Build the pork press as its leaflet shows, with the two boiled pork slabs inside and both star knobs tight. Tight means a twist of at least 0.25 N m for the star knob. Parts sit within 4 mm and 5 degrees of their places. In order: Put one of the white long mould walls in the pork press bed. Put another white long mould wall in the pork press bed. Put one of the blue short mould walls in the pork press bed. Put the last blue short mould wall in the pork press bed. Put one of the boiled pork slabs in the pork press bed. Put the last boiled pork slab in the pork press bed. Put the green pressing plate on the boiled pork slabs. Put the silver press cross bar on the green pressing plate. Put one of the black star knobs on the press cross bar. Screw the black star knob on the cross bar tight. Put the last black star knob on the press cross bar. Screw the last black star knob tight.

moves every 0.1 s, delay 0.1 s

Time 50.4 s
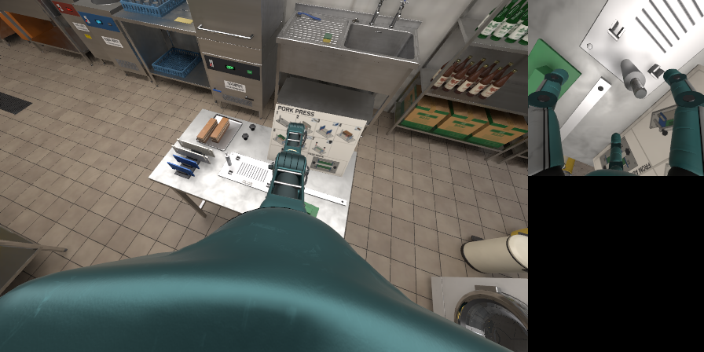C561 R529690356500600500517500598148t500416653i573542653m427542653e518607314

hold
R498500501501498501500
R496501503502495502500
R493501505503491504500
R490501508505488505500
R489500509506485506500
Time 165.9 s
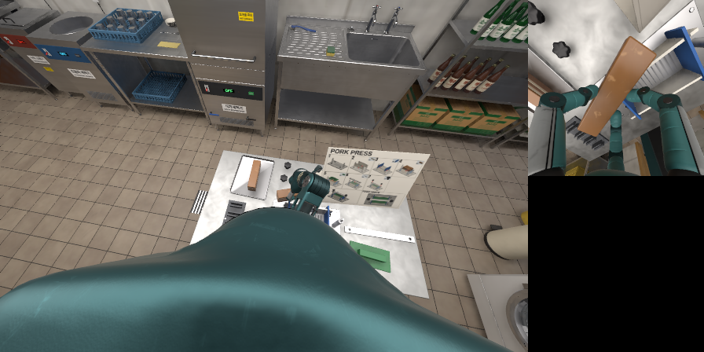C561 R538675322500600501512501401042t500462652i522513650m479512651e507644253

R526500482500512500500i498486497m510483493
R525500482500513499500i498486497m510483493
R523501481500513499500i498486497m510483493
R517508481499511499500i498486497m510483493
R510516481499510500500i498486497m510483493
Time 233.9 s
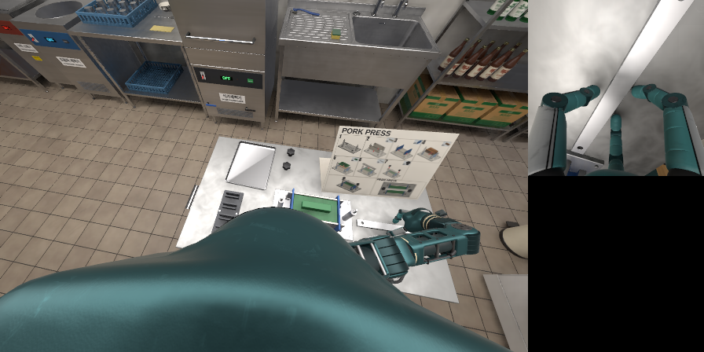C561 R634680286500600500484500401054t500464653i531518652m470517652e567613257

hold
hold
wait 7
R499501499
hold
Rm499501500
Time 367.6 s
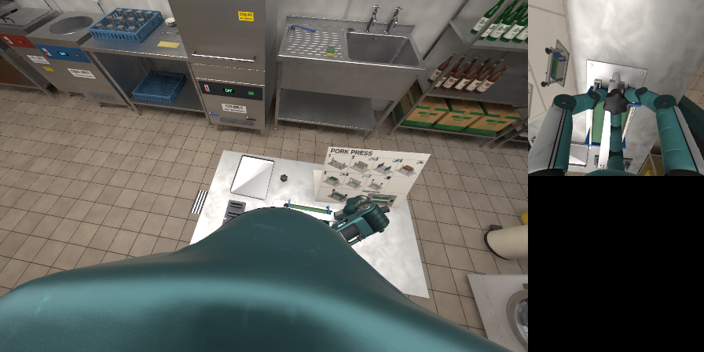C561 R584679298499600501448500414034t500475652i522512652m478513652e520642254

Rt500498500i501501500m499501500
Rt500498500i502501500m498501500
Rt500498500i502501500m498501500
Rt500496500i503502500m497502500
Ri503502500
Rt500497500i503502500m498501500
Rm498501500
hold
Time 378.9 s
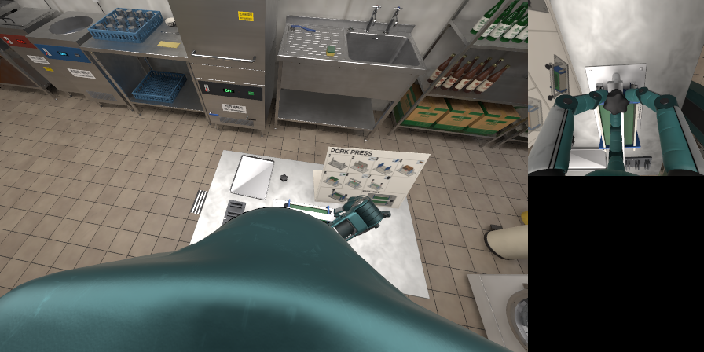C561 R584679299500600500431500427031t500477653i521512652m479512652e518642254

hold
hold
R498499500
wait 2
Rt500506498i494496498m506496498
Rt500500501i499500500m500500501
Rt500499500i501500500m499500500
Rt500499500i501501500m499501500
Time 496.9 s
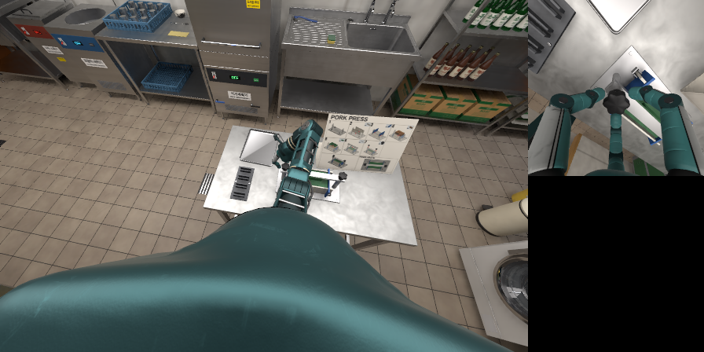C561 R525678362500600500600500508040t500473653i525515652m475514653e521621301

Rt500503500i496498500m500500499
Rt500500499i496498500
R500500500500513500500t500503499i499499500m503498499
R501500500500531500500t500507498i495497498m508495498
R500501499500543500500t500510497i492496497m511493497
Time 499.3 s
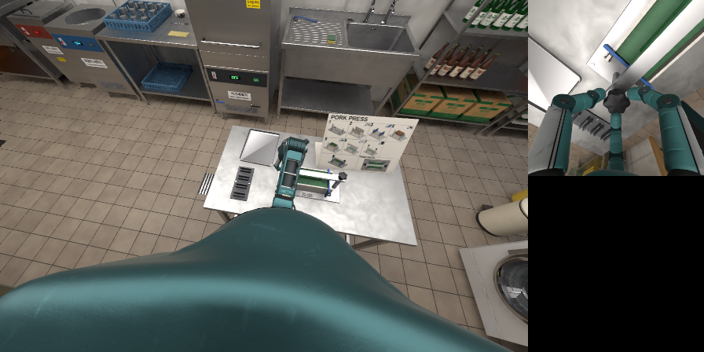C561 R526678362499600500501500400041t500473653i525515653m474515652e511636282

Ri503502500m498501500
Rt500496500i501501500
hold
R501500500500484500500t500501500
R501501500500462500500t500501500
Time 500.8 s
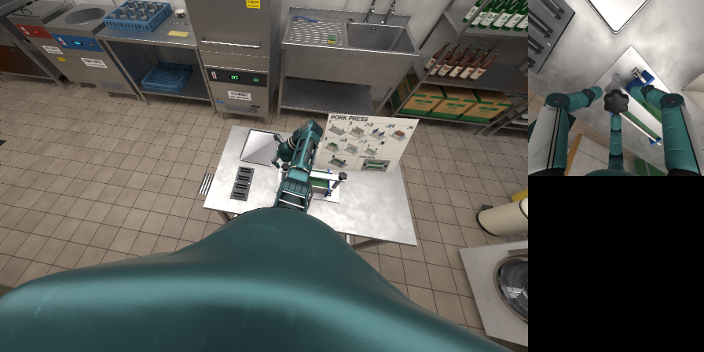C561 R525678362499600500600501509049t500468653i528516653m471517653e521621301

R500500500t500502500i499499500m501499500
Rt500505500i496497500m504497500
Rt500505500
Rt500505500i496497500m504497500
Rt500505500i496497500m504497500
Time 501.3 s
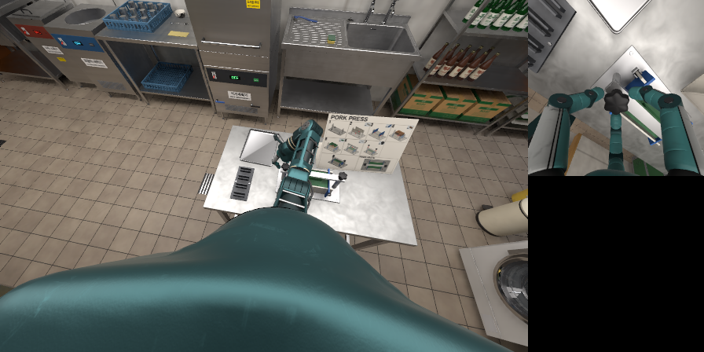C561 R525678362499600500600501508041t500472653i525514653m475515653e521621301

Rt500505500i496497500m504497500
Rt500505500i496497500m504497500
Rt500503500i495497500m501500500
Rt500503498i496498498m504498498
Rt500507497i492495496m509495496
R500500500500501500500t500508496i490494495m511493495
R500500500500513500500t500507497i492495496m509495496
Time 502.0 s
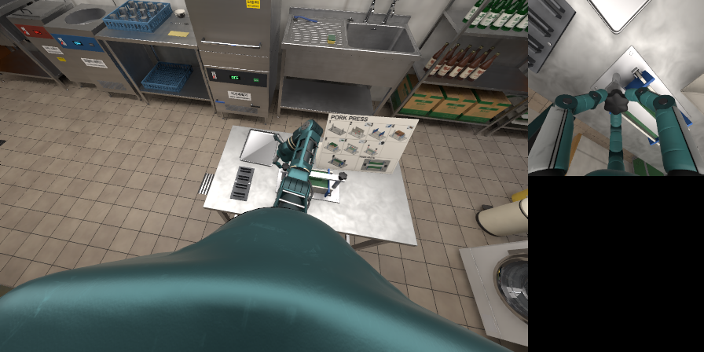C561 R525678362499600500600501508031t500477652i521512652m478513652e521621301

R500500500500531499500
R500500500500543499500
R500499500500546500500
R500499500500546500500
R500499499500547500500t500507497i491495496m510494496
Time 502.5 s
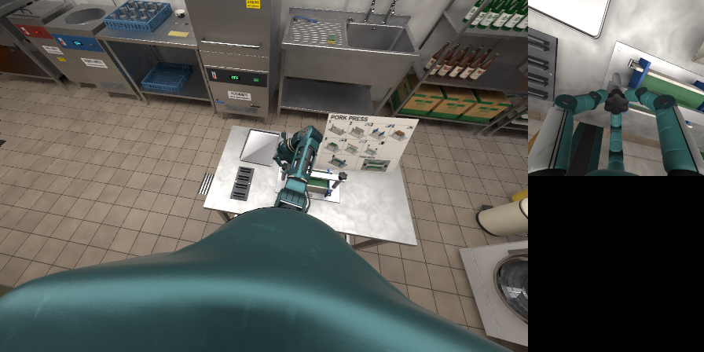C561 R526678362500600499587500451031t500477652i521512652m478512652e518629291

R500499499500547500500t500508497i490494495
R499499499501547500500t500509497i489494495m512493495
R499499499500546499500t500510496i488493494
R499499499500546499500
R499499500500533500500
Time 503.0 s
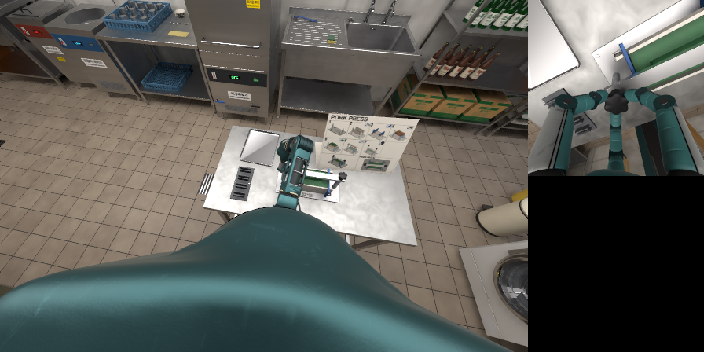C561 R526678362500600499523499403030t500478652i520512652m479512652e512635282

R499499500501516500500
hold
hold
Rt500508497i489494495m511493495
Rt500504499i495497498m505497498
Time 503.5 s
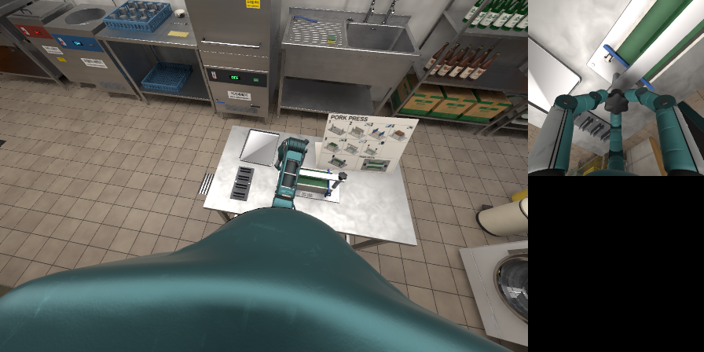C561 R526678362499600500501500400031t500478652i521512652m479512652e510636282

Rt500499500i501500500m499500500
Rt500499500
Rt500498500i501501500m498501500
Rt500498500i501501500m498501500
Rt500496500i503502500m497502500
Rt500493500i506504500m495503500
Rt500493500
Ri503502500
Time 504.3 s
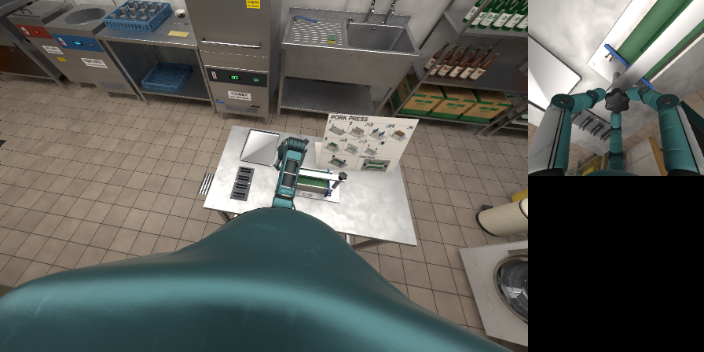C561 R525678362499600500501500400043t500471653i527515653m474515652e511636282

hold
hold
R500500500499499500500
R500500499499484500500
R500500499500462500500
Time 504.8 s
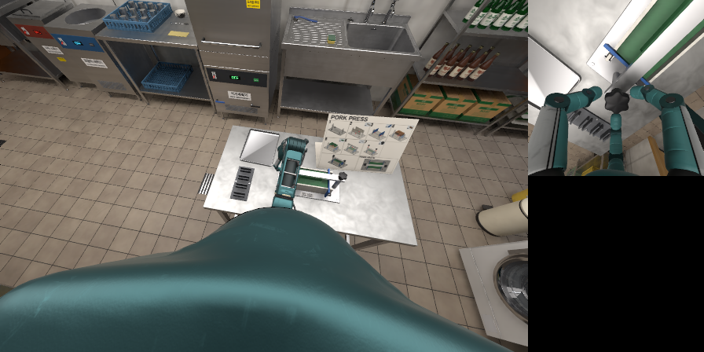C561 R525678362500600499509499400049t500467653i529517653m472516653e511635282

R500500499500447500500
R500500500500442500500
R501500501500442501500
R501500501500441501500
R500500501500441501500
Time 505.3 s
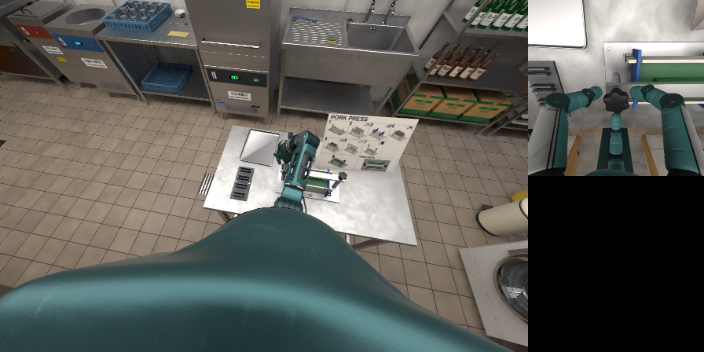C561 R525678362500600500588499452049t500467653i529517653m472516653e518629292

R500500501500442501500
R500499500500458501500
R499499500500481501500
hold
hold
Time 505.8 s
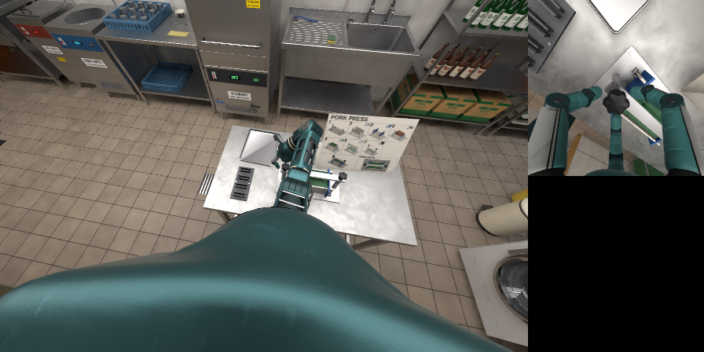C561 R525678362499600500600501508049t500467653i529517653m472516653e521621301

Rt500501500i499499500m501499500
Rt500505500i495497500m504497500
hold
Rt500505500i495497500m504497500
Rt500505500i495497500m505497500
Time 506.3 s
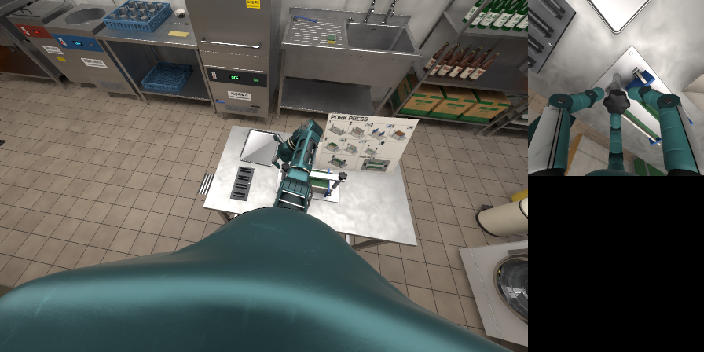C561 R525678362499600500600501508040t500472653i524514653m475514653e521621301

Rt500505500i495497500m500500499
Rt500505500i499500500
R500500500t500503499i495497498m505497498
Rt500506497i491495495m511494496
Rt500506497i489494495m513493496
Rt500507497i489494495
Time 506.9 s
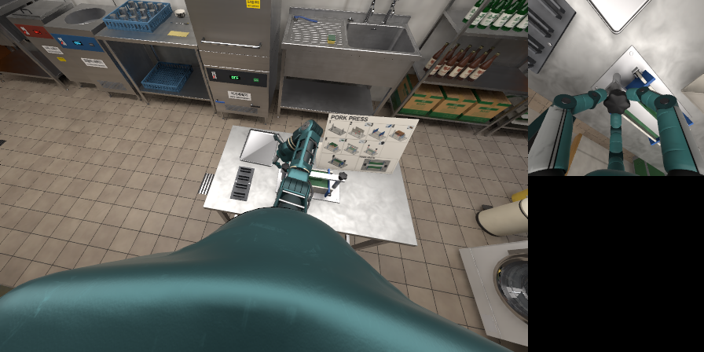C561 R525678362499600500600501508035t500476652i522513652m476514652e521621301

R501499500500513500500t500508497i488494495m512493496
R501499500500531499500t500509496i487493494m513493495
R501500500500543499500i487493494m514492494
R500500500500546500500i487493494
R501499500500547500500i487493494
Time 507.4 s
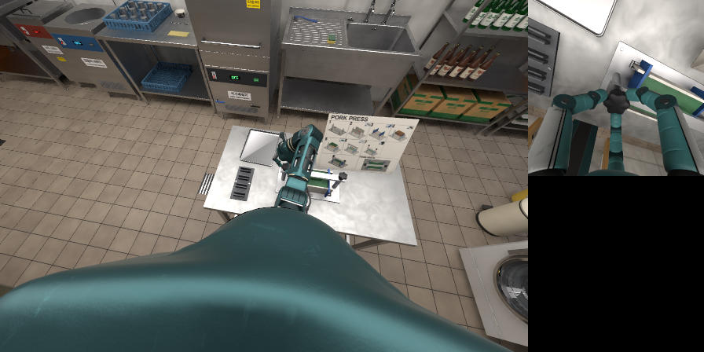C561 R526678362500600499591500458034t500476652i522513652m477513652e519628293

R501500500500547500500
R500500500501546500500
R499500499501546499500
R499500499500546499500
R499500499500546500500
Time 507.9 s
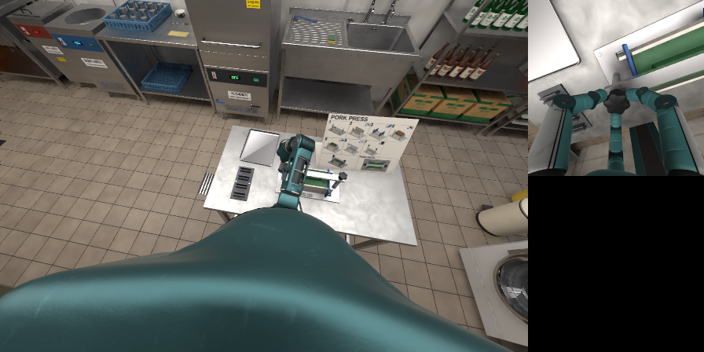C561 R526679362500600500531500405034t500476652i522513652m477513652e513635283

R499499500500534500500
hold
hold
hold
R499499500500500500500t500506498i491496497m509495497
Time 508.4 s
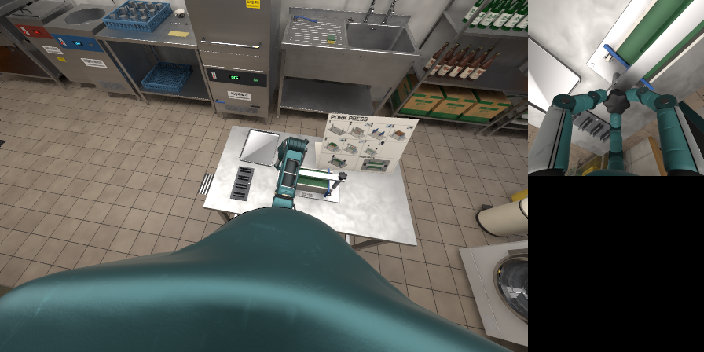C561 R525679362499600500501500400034t500476652i522513652m477513652e510636282

Rt500501499i498499499m502499499
Rt500499500i501500500m499500500
Rt500498500i501501500m499501500
Rt500498500i501501500m498501500
Rt500497500i501501500m498501500
R500500499t500495500i504502499m496502500
Rt500495500i504502499
Rm498501500
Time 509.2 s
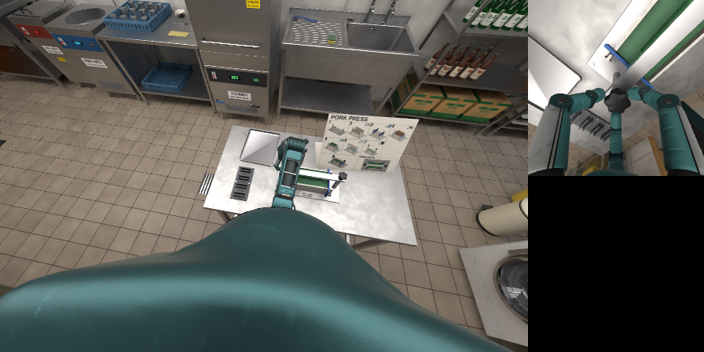C561 R525678362499600500501500400044t500471652i526515652m473515652e511636282

Rt500498500
R500500500500493500500
R500501500500473500500
R500501500500453500500
R501500500500444500500
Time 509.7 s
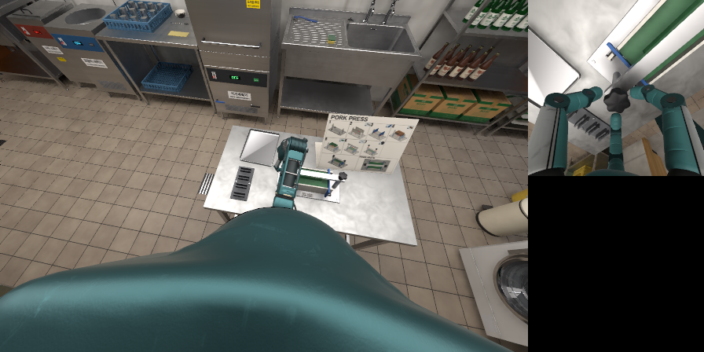C561 R525679362500600500525500403048t500468652i529517652m472516653e513635284

R500500501500442500500
R500500501500442501500
R500500500500442501500
R501499500500442501500
R500499500500449501500
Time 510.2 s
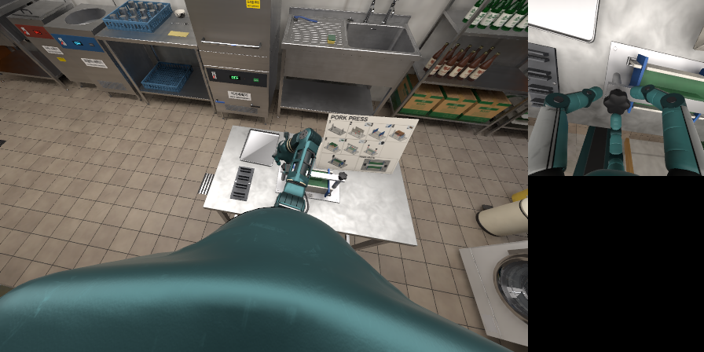C561 R525679362500600500596500471048t500468652i529517652m472516653e520625296

R500499500500469501500
R500500500500488500500
hold
hold
Rt500503501i498499501m504498500
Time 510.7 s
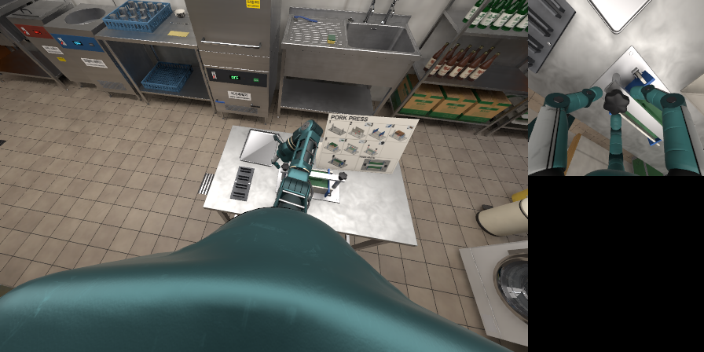C561 R525678362500600500600500509048t500468652i529517652m472516653e521621301

Rt500504501i497498501
Rt500504500i496498500m504497500
Rt500506500i495497500m504497500
Rt500506500i495497500m504497500
Rm505497500
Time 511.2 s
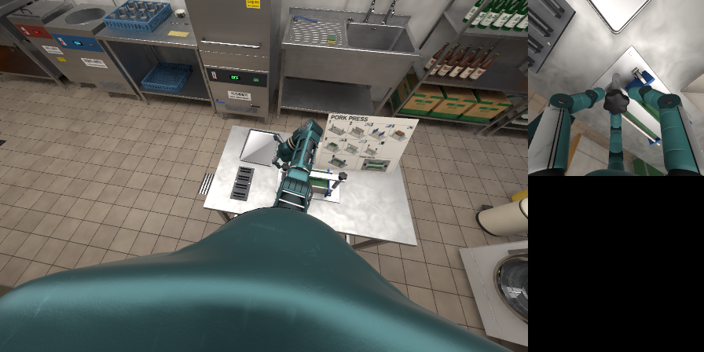C561 R525679362500600500600500508038t500474653i524514653m477514653e521621301

Rt500505500i495497500m500500499
Rt500502499i499499499m502499499
Rt500505498i494497497m507496497
R500500500t500508496i490494495m512493495
R500500500500506500500m511494496
R500500500500522500500
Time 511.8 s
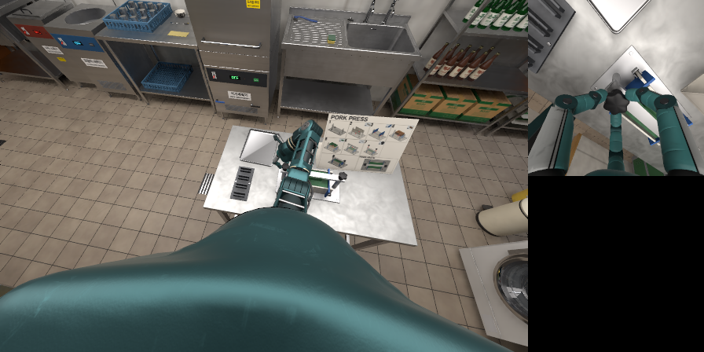C561 R525679362500600500600500506032t500477652i521512652m478513652e521621301

R500500500500537500500
R500499500500545500500
R500499500500547500500
R500499500500547500500
R499499500500546500500t500508497m511494495
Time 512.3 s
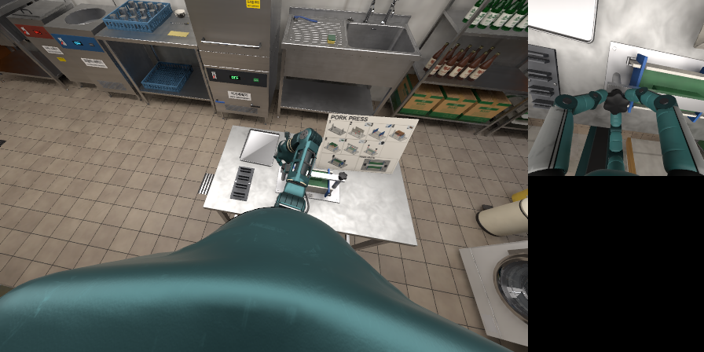C561 R526679362500600499577500436032t500477652i521512652m478513652e517630289

R499499500500546499500m510494496
R499499499500547499500i490494496m511493495
R499499499500547500500t500509496i488494495m513493494
R499499499501541500500t500510496i487493495m513492494
R499499500501524499500
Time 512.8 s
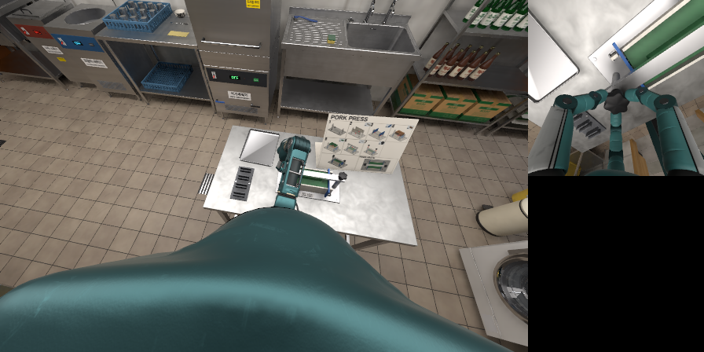C561 R526679362499600500509500400031t500477652i521512652m479512652e511636282

R499499500500509499500
hold
hold
Rt500506498i492495497m509495497
Rt500501499i498499499m502499499
Rt500499500i501500500m499500500
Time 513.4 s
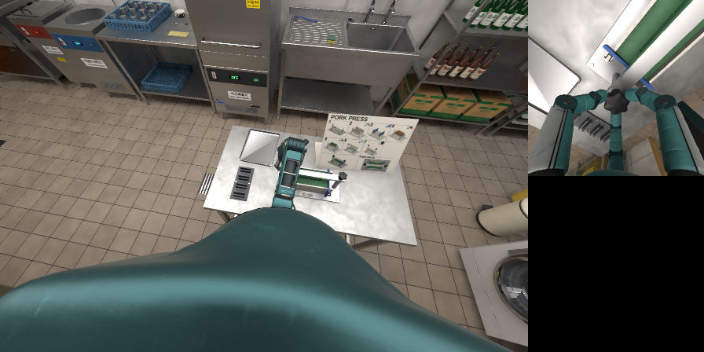C561 R526678362500600500501500400033t500476652i522513653m478513653e510636282

Rt500499500i501501500m499501500
Rt500498500i501501500m498501500
Rt500497500i502501500m498501500
Rt500493500i505503500m494503500
Rt500493500i506503499m495503500
Ri504502500
Ri501501500
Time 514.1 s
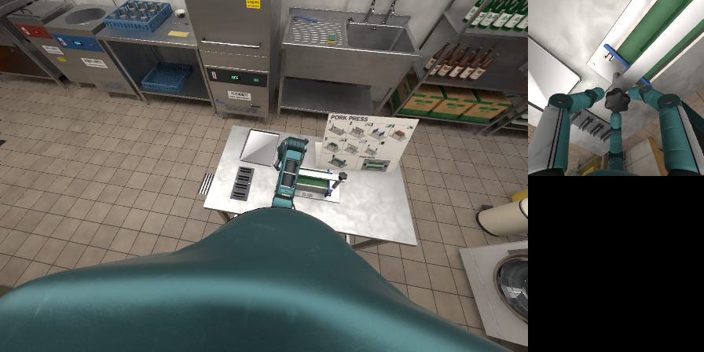C561 R525678362500600500501500400047t500469652i528516653m473516653e511636282

R500500499500493500500
R500500499500473500500
R500500500500453500500
R501499500500444501500
R501500500500442501500
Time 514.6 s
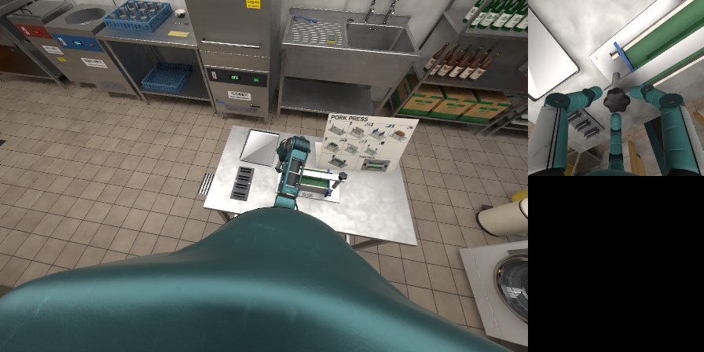C561 R525678362500600500544500410049t500468652i528516653m472516653e515633285

R501500501500442501500
R501500501500441501500
R500499501500441500500
R500499500500449500500
R499500500500470501500
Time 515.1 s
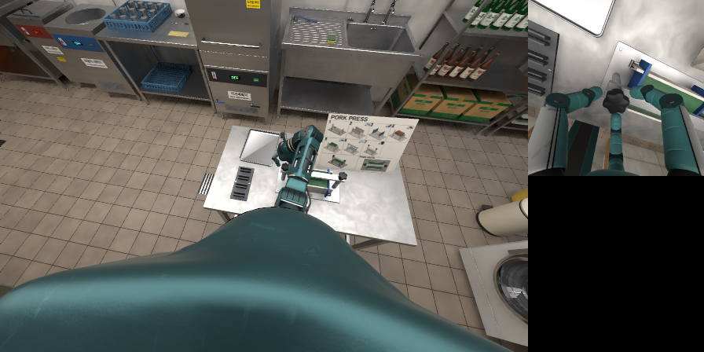C561 R526678362500600500600500491049t500468652i528516653m472516653e521622299

R500500499500489501500
R500500499
hold
hold
hold
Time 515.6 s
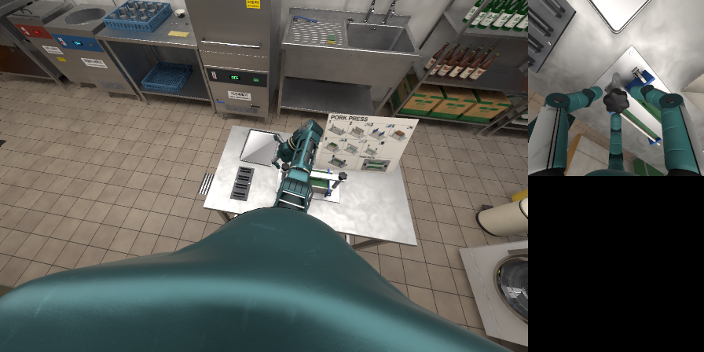C561 R526678362499600500600501508049t500468652i528516653m472516653e521621301

hold
Rt500501500i498499500m502499500
Rt500505500i495497500m505497500
hold
Rt500505500i495497500m505497500
Rt500505500i495497500m505497500
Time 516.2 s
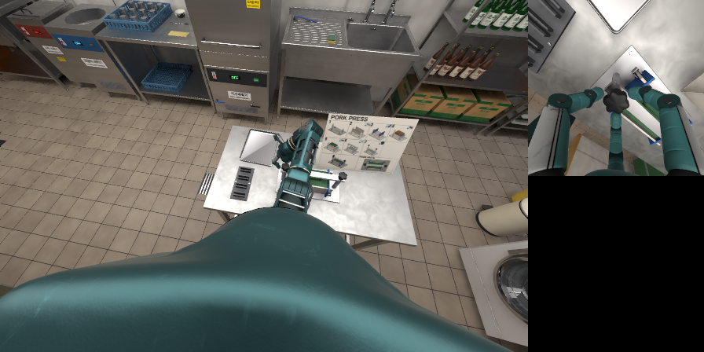C561 R526678362499600500600501508039t500472652i524514653m476514653e521621301

Rt500505500i495497500m505497500
Rt500505500i499499499m501499499
Rt500502499i495497498m505497498
Rt500506497i491495495m509495495
Rt500509496i486492494m514492494
Ri486492494m514492494
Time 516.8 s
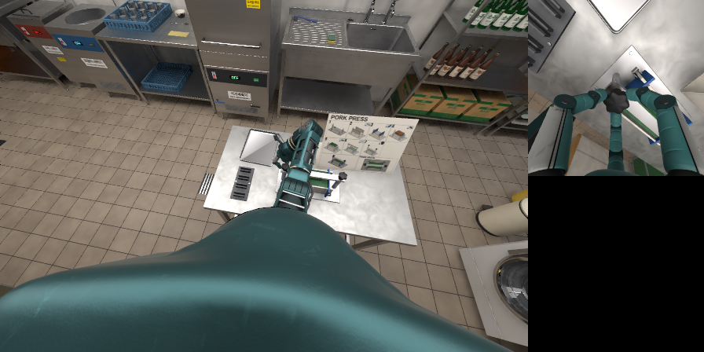C561 R526678362499600500600501508033t500476652i521512652m478513652e521621301

R500500500500513500500
R500500500500531500500t500509496
R500500500500543500500
R500500500500546500500
R500500500500546500500
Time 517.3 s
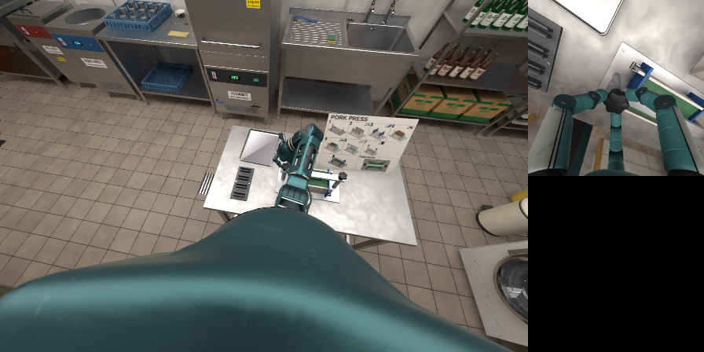C561 R526679362500600500594500465032t500476652i521512652m479512652e519628293

R499500500500547500500
R499500500500547500500
R499500500500546500500
R499500500500546500500
R499500500500546499500
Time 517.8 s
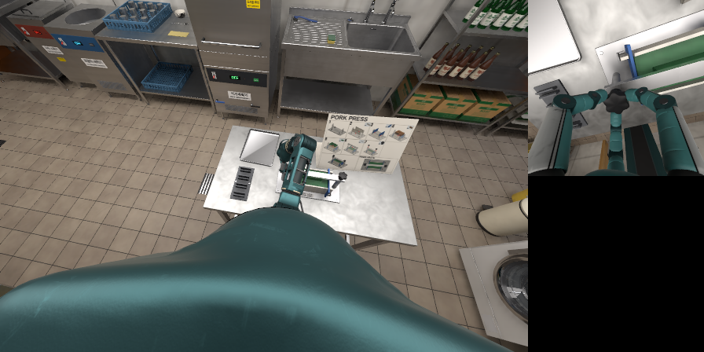C561 R526679362499600500539500408032t500476652i521512652m479512652e513635283

R499499500500534499500
R499499500500516500500
hold
hold
Rt500506498i491495496m509495496
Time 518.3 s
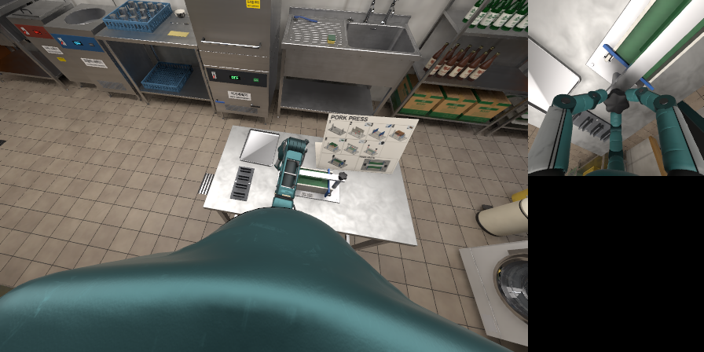C561 R526679362499600500501500400032t500476652i521512652m479512652e510636282

Rt500501499i498499499m502499499
Rt500499500i501500500m499500500
Rt500499500i501501500m499501500
Rt500498500i501501500m498501500
Rt500497500i502501500m498501500
Rt500494500i505503500m495503500
Ri505503499
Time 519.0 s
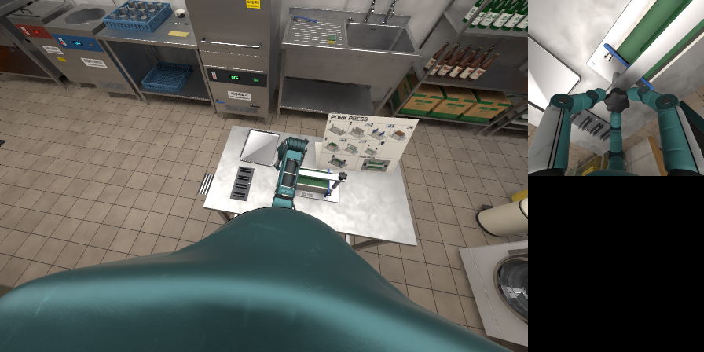C561 R525678362499600500501500400040t500472652i525514653m475514653e511636282

Rt500496501
hold
R500500500500493500500
R500501499500473500500t500499500
R500500499500454500500i500500501
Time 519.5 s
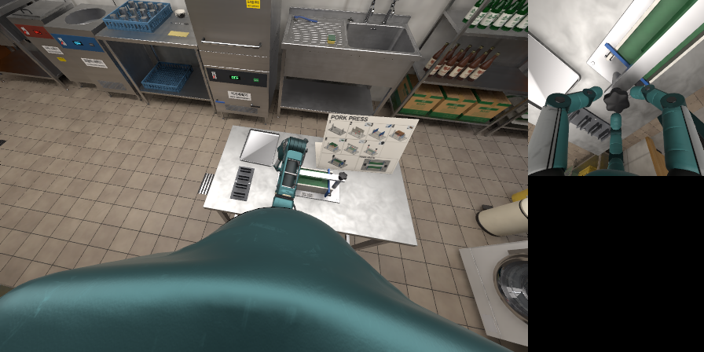C561 R525678362500600500516500401049t500468653i529517652m472516653e512635282

R501500500500444500500
R501500501500441500500
R501500501500441501500
R500500501500442501500
R500500500500442501500
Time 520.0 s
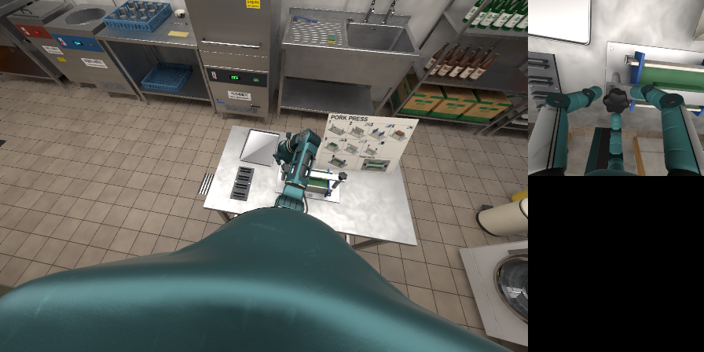C561 R525679362500600500592500461049t500467653i529517653m472516653e519628293

R500499500500448501500
R500499500500469501500
hold
hold
hold
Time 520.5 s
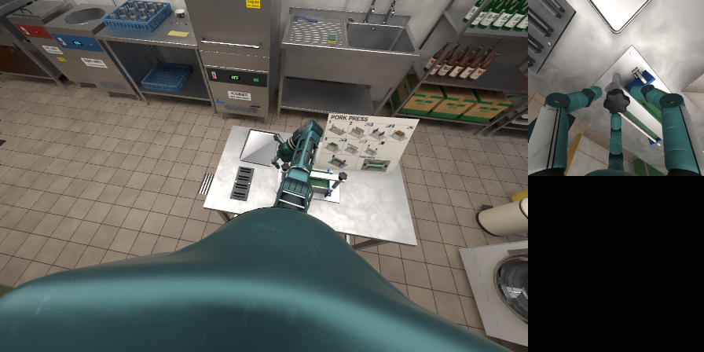C561 R525679362499600500600501508049t500467653i529517653m472516653e521621301

Rt500504500i496497500m504498500
Rt500506500i495497500m505497500
Ri495497500
Rt500506500i495497500m505497500
Rt500505500i495497500m505497500
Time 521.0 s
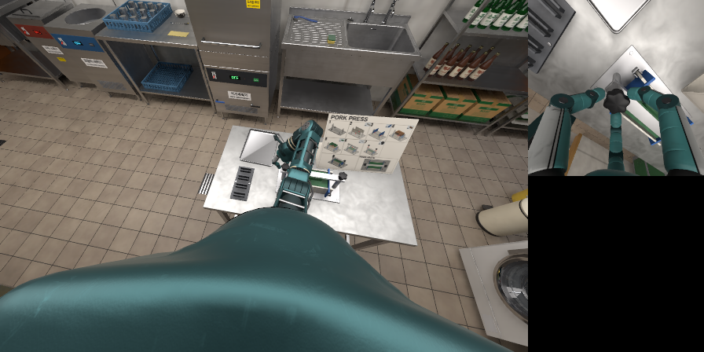C561 R525679362499600500600501508037t500473653i524514653m477514653e521621301

Rt500505500i497498500m501500500
Rt500503499i496497498m504498498
Rt500506497i491495496m509495496
R500500500t500508496i488493494m512493495
Rt500507497i489494495m510494496
R500499500500505500500t500508497i488493495m511494495
